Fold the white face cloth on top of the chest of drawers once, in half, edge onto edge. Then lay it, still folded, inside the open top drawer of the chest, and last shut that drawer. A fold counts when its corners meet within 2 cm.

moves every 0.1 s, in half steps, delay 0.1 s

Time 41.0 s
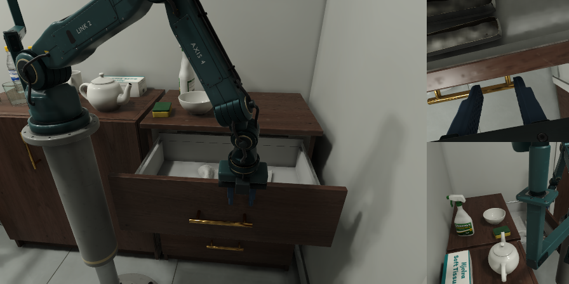C528 R521614378503598521599500489039

R502500526504500499500
R504500552510500500500
R508500576514500500500
R509500598518500499500
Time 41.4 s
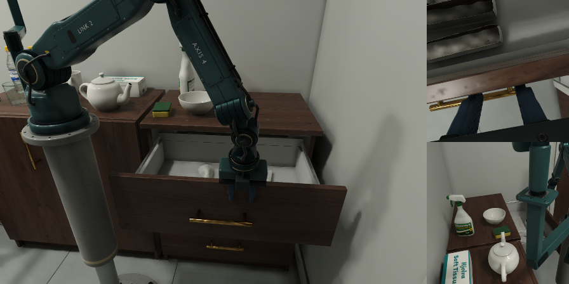C528 R522614382503597524599500489039

R511500610518498497500
R510500608516498498500
R510498606514500498500
R510498606
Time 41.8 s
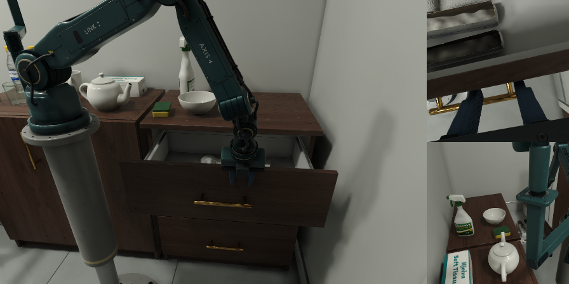C528 R524614401504594533599500489039

R510498604
R510498604
R509498602
R509498600
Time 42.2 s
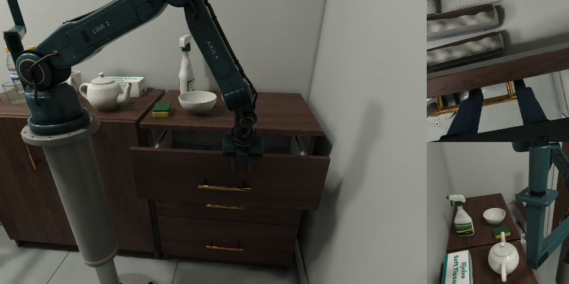C528 R526614420504594535599500489039

R509498602
R509500602
R507500602
R507500598
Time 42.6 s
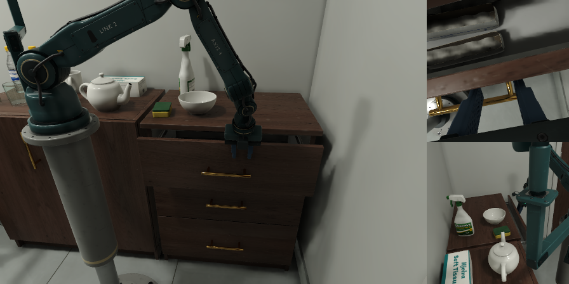C528 R528614438504594535599500489039

R507500584
R504500566
R502500540
hold
